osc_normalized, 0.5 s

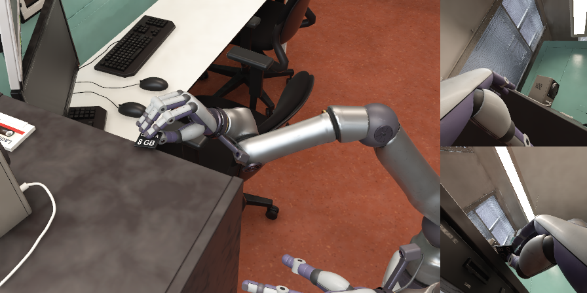R 692 -31 1367, 69 72 0, 0 0 100, 0, tips 17 50 132, 24 64 137, 5 63 137, -13 60 134. L 448 190 1337, 91 -38 -19, -42 -76 -49, 106, tips 17 12 136, 28 -115 137, 6 -116 138, -18 -116 134. Camera 465 514 1953, 12 -67 -73, -98 -18 0

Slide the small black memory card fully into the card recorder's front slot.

[-0.154, -0.091, -0.160, 0.053, -0.078, -0.031, 1.00, -0.001, 0.005, 0.006, -0.001, -0.007, 0.001, 0.000, -0.016, -0.009, 0.001, -0.006, 0.000, 0.000, 0.000, 0.000, 0.000, 0.000, 0.000, -1.00, 0.000, 0.000, 0.000, 0.000, 0.000, 0.000, 0.000, 0.000, 0.000, 0.000, 0.000, 0.000]
